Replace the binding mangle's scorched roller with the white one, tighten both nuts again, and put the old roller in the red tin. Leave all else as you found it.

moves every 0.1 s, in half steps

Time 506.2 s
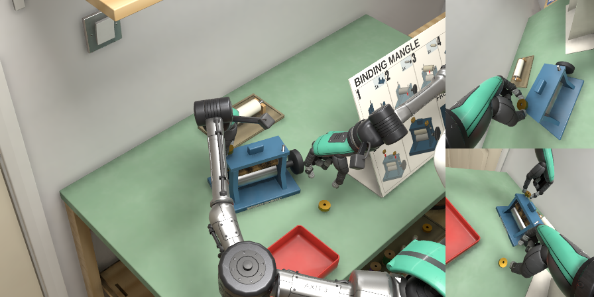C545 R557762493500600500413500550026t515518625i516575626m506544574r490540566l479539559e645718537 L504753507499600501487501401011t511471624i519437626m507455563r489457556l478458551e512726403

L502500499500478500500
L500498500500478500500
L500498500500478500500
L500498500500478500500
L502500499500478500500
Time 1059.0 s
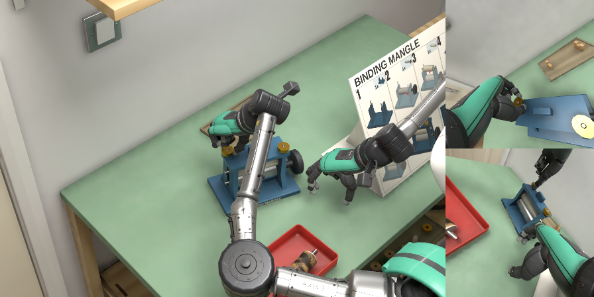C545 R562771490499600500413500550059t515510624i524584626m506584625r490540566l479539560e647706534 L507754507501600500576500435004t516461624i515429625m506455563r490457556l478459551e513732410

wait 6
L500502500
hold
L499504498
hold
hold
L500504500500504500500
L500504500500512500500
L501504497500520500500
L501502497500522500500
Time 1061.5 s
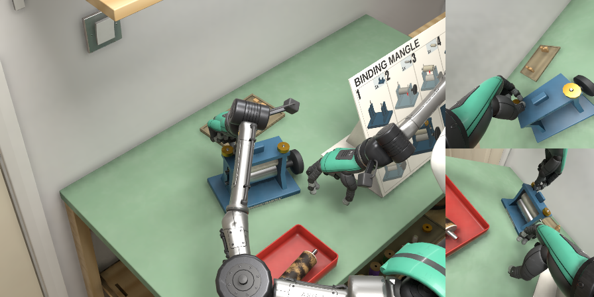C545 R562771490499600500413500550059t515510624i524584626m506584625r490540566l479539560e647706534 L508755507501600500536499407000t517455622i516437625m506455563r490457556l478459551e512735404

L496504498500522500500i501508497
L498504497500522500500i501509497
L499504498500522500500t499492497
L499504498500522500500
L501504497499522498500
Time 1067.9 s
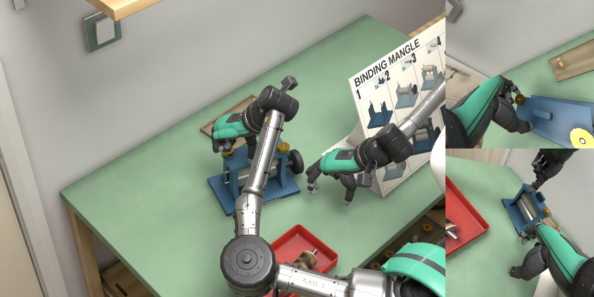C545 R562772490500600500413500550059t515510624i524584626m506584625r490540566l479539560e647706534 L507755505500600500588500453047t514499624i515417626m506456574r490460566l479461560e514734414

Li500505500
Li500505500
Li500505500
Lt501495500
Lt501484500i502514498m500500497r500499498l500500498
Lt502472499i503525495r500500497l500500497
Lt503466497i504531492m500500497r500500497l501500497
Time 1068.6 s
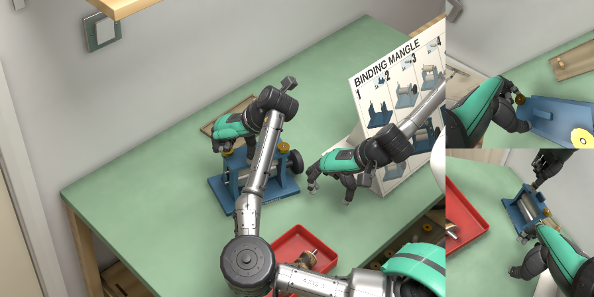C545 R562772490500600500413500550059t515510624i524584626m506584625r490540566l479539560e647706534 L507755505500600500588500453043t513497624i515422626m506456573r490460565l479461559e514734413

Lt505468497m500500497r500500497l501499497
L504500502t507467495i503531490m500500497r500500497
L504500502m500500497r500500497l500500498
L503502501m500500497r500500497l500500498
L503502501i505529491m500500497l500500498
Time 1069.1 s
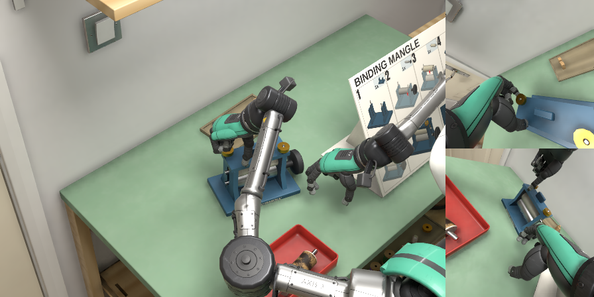C545 R561772490500600500413500550059t515510624i524584626m506584625r490540566l479539560e647706534 L506755505500600499588499453035t507491624i514426625m506456567r490460560l479460554e514734413

L504504502m500500497r500499498l500499498
L504504502500500500500
L502502503m500499498r500499498l500499498
L502502503
hold
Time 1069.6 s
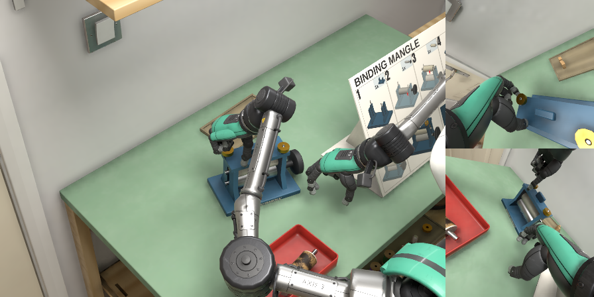C545 R561772490500600500413500550059t515510624i524584626m506584625r490540566l479539560e647706534 L506755504501600499588499453035t507491624i515427625m506455564r490459557l478459551e514734413

L503504501500502500500m500500499r499498499
hold
L501502502
hold
hold
L503504501
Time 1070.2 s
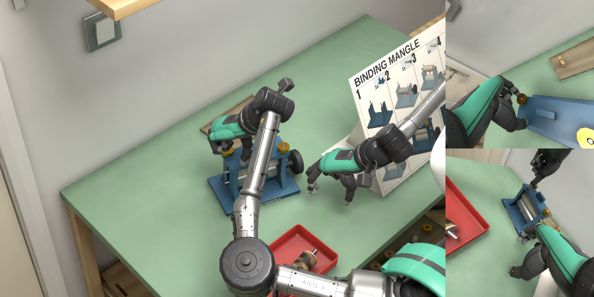C545 R562772490500600500413500550059t515510624i524584626m506584625r490540566l479539560e647706534 L506755504501600499588499452034t508490624i515428624m506455563r490457556l478459551e514734413

L503504501500500500500
hold
hold
L501502502500500500500
hold
hold
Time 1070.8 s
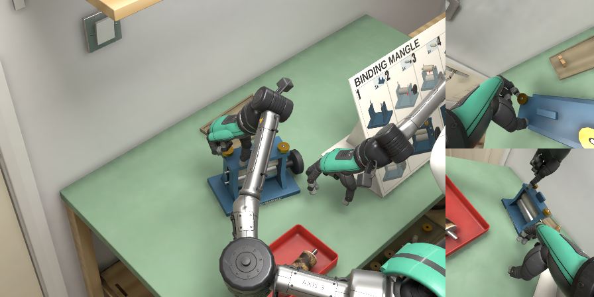C545 R562771490500600500413500550059t515510624i524584626m506584625r490540566l479539560e647706534 L505755504501600498587498452033t508490624i515429624m506455563r490457556l478459551e514734413

L504504502500500500500
L503504501
hold
L503502501500500500500
hold
L501504502
L501504502500500500500
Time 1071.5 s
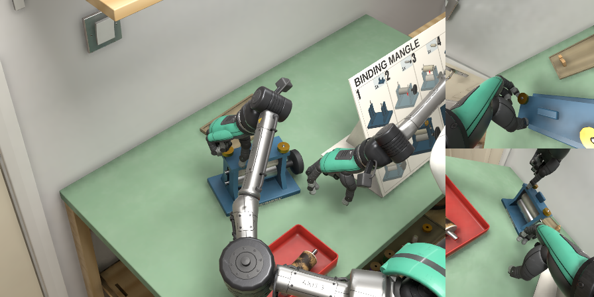C545 R561772490500600500413500550059t515510624i524584626m506584625r490540566l479539560e647706534 L505755504502600497587497451032t509489624i515430624m506455563r490457556l478459551e514734413

Lt508465493i504531490
L504502502
L504502502500502500500
L504502507
L504502510
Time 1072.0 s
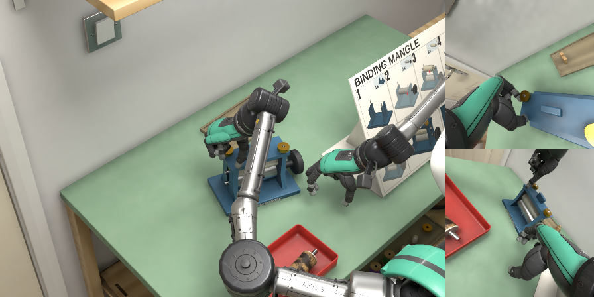C545 R561771489500600500413500549059t515510624i524584626m506584625r490540566l479539560e647706534 L504755502504600495587495452021t510483624i516440623m506455563r490457556l478459551e514734412

L504502507502500499500
L503502505
L503502505
L504504507501502502500t507474493i503515493
L503504505
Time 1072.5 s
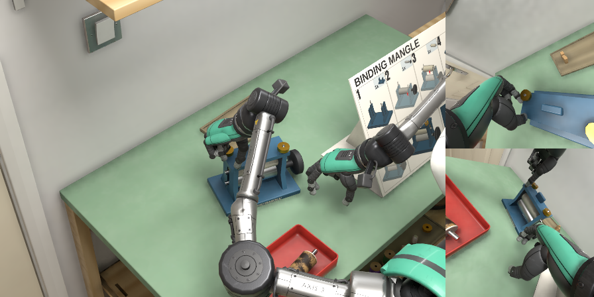C545 R562771490500600500413500550059t515510624i524584626m506584625r490540566l479539560e647706534 L504756501505600495588494452016t510480624i516444622m506455563r490457556l478459551e513734411

L503504505500502500500
L503504505
hold
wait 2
L501504502500506500500
L502504499500514500500
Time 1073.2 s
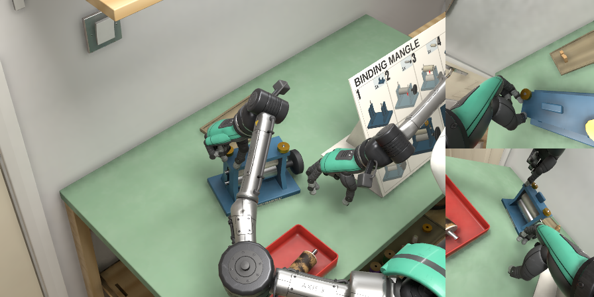C545 R562771490500600500413500550059t515510624i524584626m506584625r490540566l479539560e647706534 L504756500504600494587494450012t511477623i517445622m506455563r490457556l478459551e513734410

L501504502502520499500
L502504503502522499500
L503504501500524500500t505481495
L503504501500524500500
L502504503502524499500
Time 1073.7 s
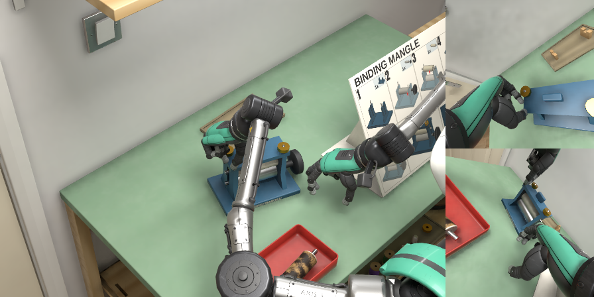C545 R562771490500600500413500550059t515510624i524584626m506584625r490540566l479539560e647706534 L504756499503600494577493437006t514472623i517446621m506455563r490457556l478459551e512735406

L502504503502524499500
L503504501500524500500
L503504501500524500500
L503504501502524499500
L504504502502524499500
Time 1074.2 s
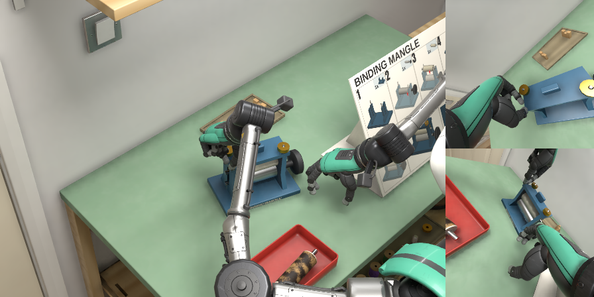C545 R562771490500600500413500550059t515510624i524584626m506584625r490540566l479539560e647706534 L504756498502600493562493422002t517469622i517448621m506455563r490457556l478459551e512736403

L503504501500522500500
L503504501500522500500t500488496
L503504501502524499500
L501502502502524499500i501505498
L498504501500522500500i500502499
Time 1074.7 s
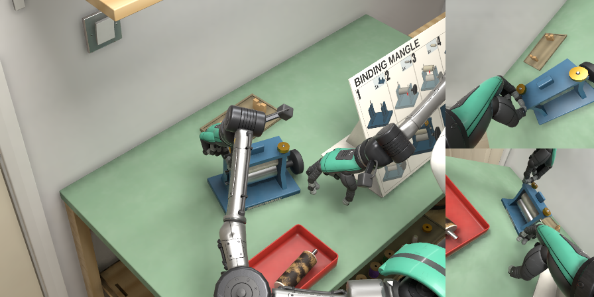C545 R562771490499600500413500550059t515510624i524584626m506584625r490540566l479539560e647706534 L504756498501600493543493410000t516465621i519455618m506455563r490457556l478459551e511737400

L498500501500500500500t501491497i500503499
L500500500
hold
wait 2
L500500500
Lt501497499i500497501m500500501r500500501l500500501
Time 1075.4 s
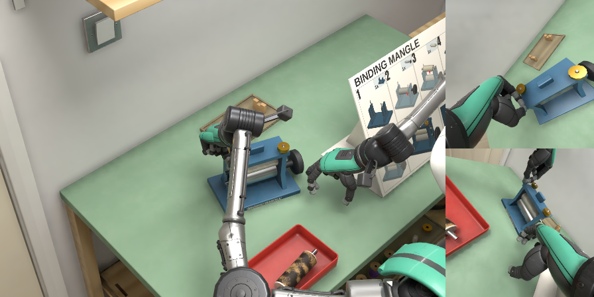C545 R562771490500600500413500550059t515510624i524584626m506584625r490540566l479539560e647706534 L504756498501600493543493410000t516465621i518454618m506455563r490457556l478459551e511738400

Lt499515503i497476507m500501505r501503503l500500503
Lt499532504i496457507m500501510r501503506l501502507
Lt499534503i497455506m500501506r500501505l500502504
Li498455501r500500504l500501502
Li500457496m500500502l500500502
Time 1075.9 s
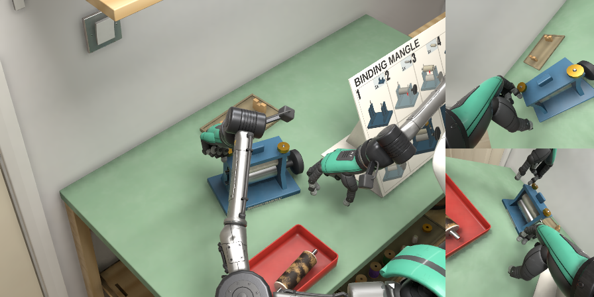C545 R562771489499600500413499549059t515510624i524584626m506584625r490540566l479539560e647706534 L505754496501600494543494410042t515499625i516428627m506457571r490460563l478461556e511737399

Li500457493r500500502
Li501466491m500500503r500500502
Li500502501r500500502l500500501
Li500516505r500500502
Li500518505l501500501
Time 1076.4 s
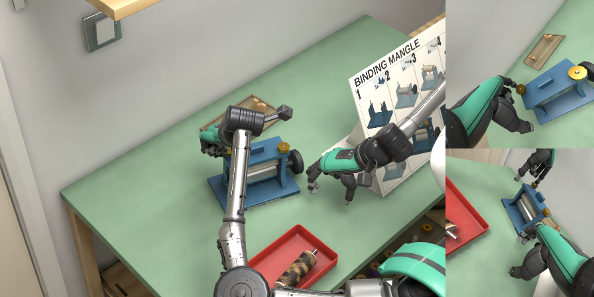C545 R562771490499600500413500550059t515510624i524584626m506584625r490540566l479539560e647706534 L504756498501600493543493410058t515501625i515399624m506457574r490460566l478461559e511738400

Li500510502
hold
hold
hold
hold
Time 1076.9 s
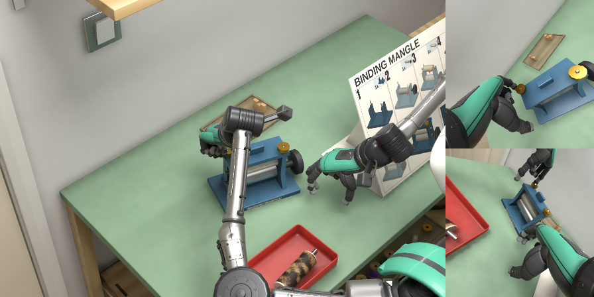C545 R562771490500600500413500550059t515510624i524584626m506584625r490540566l479539560e647706534 L504756498501600493543493410055t515501625i515405625m506457574r490460566l479461559e511738400

hold
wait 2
L500498500500492500500
L500498500500470500500
L502500499500448500500
L502500499500438500500
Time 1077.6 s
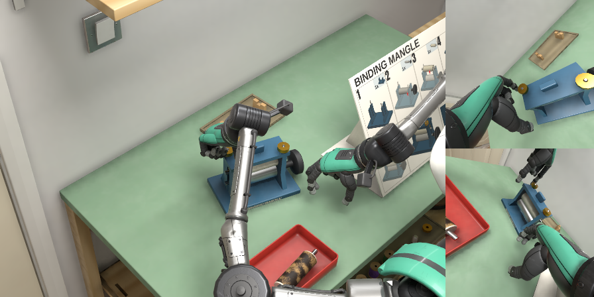C545 R562772490500600500413500550059t515510624i524584626m506584625r490540566l479539560e647706534 L504756498503600494560493421055t515501625i515405625m506457574r490460566l479461559e512737402

L500500500498436501500
L498498501498436501500
L500498500500436500500
L502500499500438500500
L502500499498438501500
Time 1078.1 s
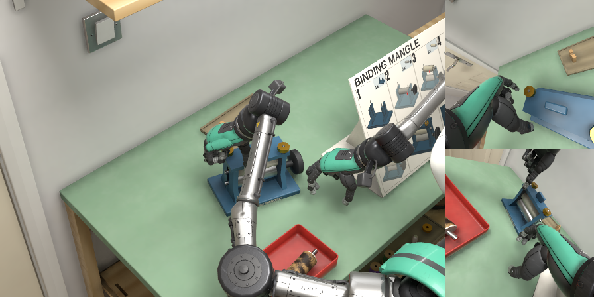C545 R562772490500600500413500550059t515510624i524584626m506584625r490540566l479539560e647706534 L504756498506600497594493467055t515501625i515405625m506457574r490460566l479461559e513736411

L500500500498444501500
L500498500498466501500
hold
hold
hold
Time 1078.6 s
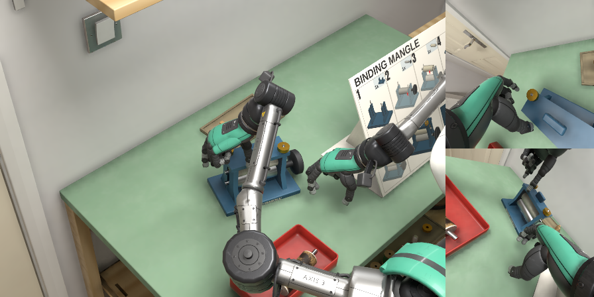C545 R562771490500600500413500550059t515510624i524584626m506584625r490540566l479539560e647706534 L504756498506600497600493493055t515501625i515405625m506457574r490460566l479461559e515735417

hold
hold
L500500500
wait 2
Lt500497500i500504500
Lt500496500i500505500
Lt500496500i500505500
Lt500496500i500505500
Lt500496500i500505500
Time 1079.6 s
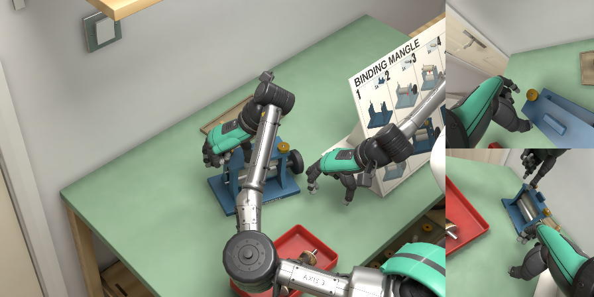C545 R562772490500600500413500550059t515510624i524584626m506584625r490540566l479539560e647706534 L504756498506600497599493492046t515496625i515413625m506457574r490460566l479461559e515735417

Lt500496500i500505500
Lt500496500i500505500
Lt500496500i500505500
Lt500496500i499505500
Lt500496500i499505500
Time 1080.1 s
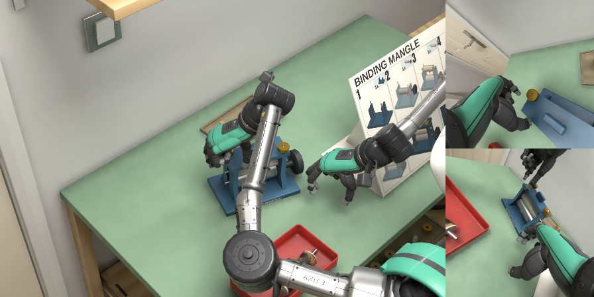C545 R562772490500600500413500550059t515510624i524584626m506584625r490540566l479539560e647706534 L504756498506600497599493492038t515491624i515421625m506457574r490460566l479461559e515735417

Li500505500
Lt500496500i500505500
Lt501496500i500505500
Lt501495500i500505500
Lt501495500i500505500
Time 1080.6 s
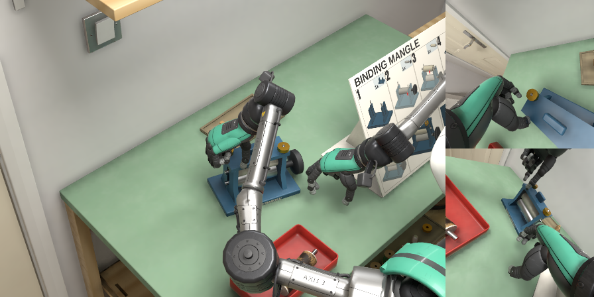C545 R562771490500600500413500550059t515510624i524584626m506584625r490540566l479539560e647706534 L504756498507600497599493492030t514487624i515428625m506457574r490460566l479461559e515735417

Lt501495500i500505500
Lt501495500i500505500
Lt501495500i500505500
Lt501494500i500505500
Lt501494500i500505500
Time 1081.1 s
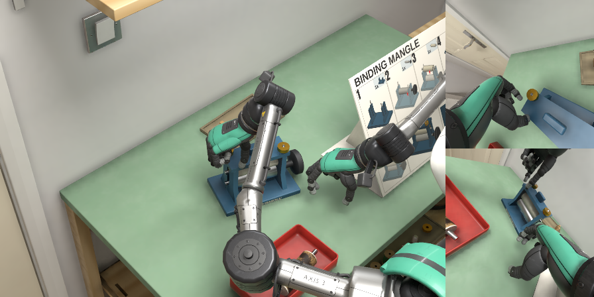C545 R562771490499600500413500550059t515510624i524584626m506584625r490540566l479539560e647706534 L504755498507600497599493492023t514484625i515435626m506457574r490460566l479461559e515735417

Lt501494500i501506500
Lt501493500i501506500
Lt501493500i501506500
L500502500t501492500i500506500
Lt501491500i500506500
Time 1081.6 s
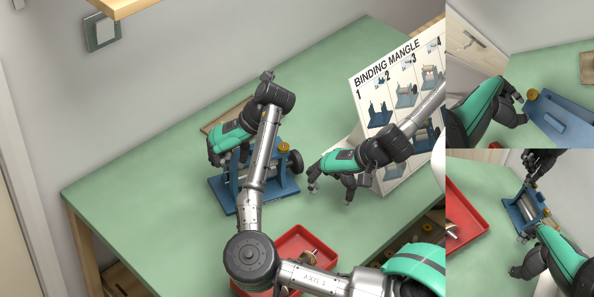C545 R562771490499600500413500550059t515510624i524584626m506584625r490540566l479539560e647706534 L505755498507600497599493492015t513480625i516444626m506457574r490460566l479461559e515735417

Lt502491499i501506499
Lt502490499i501504499
Lt502490499
Lt502490499i499499500
L500504500500500500500t503490499
Lt503489499i500499500
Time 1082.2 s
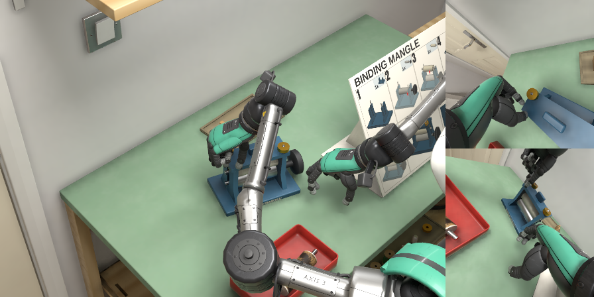C545 R562771490499600500413500550059t515510624i524584626m506584625r490540566l479539560e647706534 L505755497507600497599493492008t512475625i516448625m506457574r490460566l479461559e515735417

hold
Lt503490499
L498502501t503489499
L498504501t503489499
Lt503489499
L497504499t504488499
L497504499500500500500
Lt503487498
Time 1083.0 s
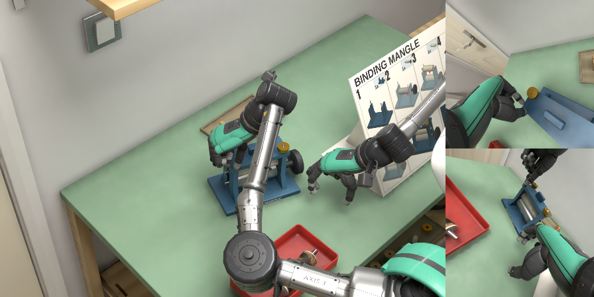C545 R562771490499600500413500550059t515510624i524584626m506584625r490540566l479539560e647706534 L505755497507600497599493492002t512469626i517447625m506457574r490460566l479461559e515735417

L498504501t504484496i501508498r500500499
Lm500500499l500500499
Lt505485496i501508498m500500498r500500498
L498504501t505486496i501506498l500500498
Lt505485495i501506497m500500498r500500498
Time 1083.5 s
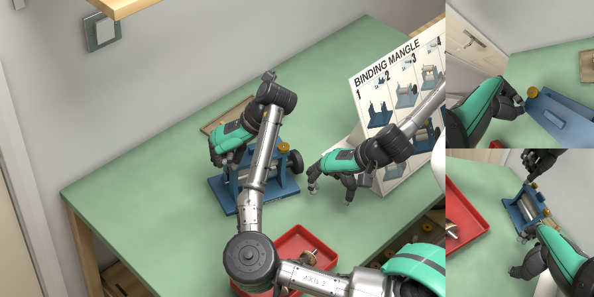C545 R562771490499600500413500550059t515510624i524584626m506584625r490540566l479539560e647706534 L506755497507600497599493492000t510463625i517453624m506457572r490460564l479460558e515735417

Lt506484495i502507497
Lt506484495i501508496l500500499
L501502502t507484495i502510496m500500499r500499499
Lt507483494i502510495
L501504502t507483494i502512495m500500499l500500499
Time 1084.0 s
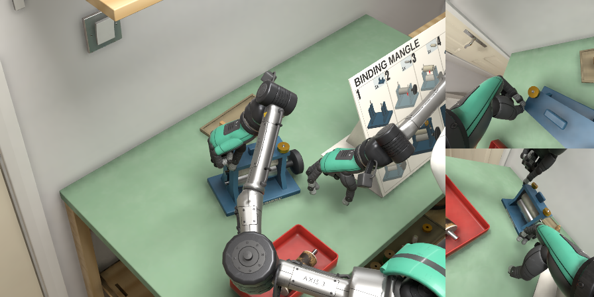C545 R562771490499600500413500550059t515510624i524584626m506584625r490540566l479539560e647706534 L505755496507600497599493493000t510459624i519452624m506457570r490459563l479460557e515735417

Lt506483494i500513494
L503504505t506483493i500514493r499500499
L502502503t507482493i500515493m500500499
L504502502t508481492i501515492
L503502501t509481492i503516492
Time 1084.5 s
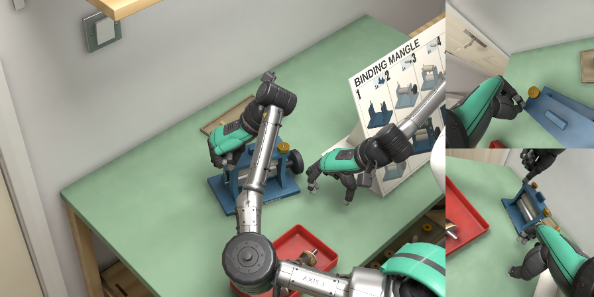C545 R562772490500600500413500550059t515510624i524584626m506584625r490540566l479539560e647706534 L505755496507600497599493492000t508457623i518454624m506457570r490459562l478460556e515736417

Lt509480492i503517491r500500499
L503502501t509480492
Lt510479491i504518490m500499499l500499499
Li504518489
L503504501t510481491i504519489m500500499
Lt510480490i504520488
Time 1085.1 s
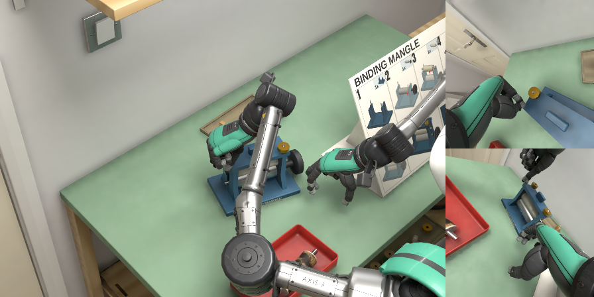C545 R561772490500600500413500550059t515510624i524584626m506584625r490540566l479539560e647706534 L505755496507600497599493493000t508452621i518456623m506456568r490459561l478459555e515736416

Lt510479489i504520488r500499499
Lt510479489i504521487
L504502502t510481490i504521487m500500499l501500499
Lt510481490i505522486
L506500501t510480490
L506500501t510480489i505522486r500500499
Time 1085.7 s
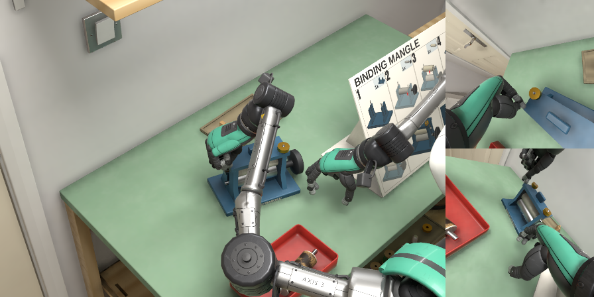C545 R561772490500600500413500550059t515510624i524584626m506584625r490540566l479539560e647706534 L504756496507600497599493493000t509447619i518459622m506456567r490458560l479459554e515736416

L506502501t510479488i505522485
Lt510478487i505523484m500500499
Li505524484
Lt510477486i505524483
Lt511477486i506525482m500501499l500500499
L503498501500500500500t510478487i505523483
Lt508493496i502508494m500501501r500500502l500500501
Lt507517504i498483503m500502504l500501504
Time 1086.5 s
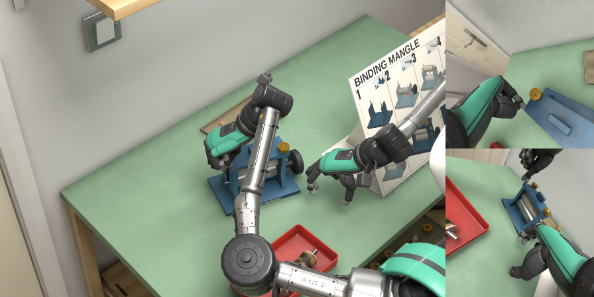C545 R561772490500600500413500550059t515510624i524584626m506584625r490540566l479539560e647706534 L503756496507600497600493493000t509448619i519460620m506455567r490459560l478460554e515736416

Lt506530506i496469505m500500504r500503504l500501503
Lt506530506i496469506m500499504r500502504
Li497474505m500500504l500500502
Lt505519503
L507502503t506521503i500498500r500499502
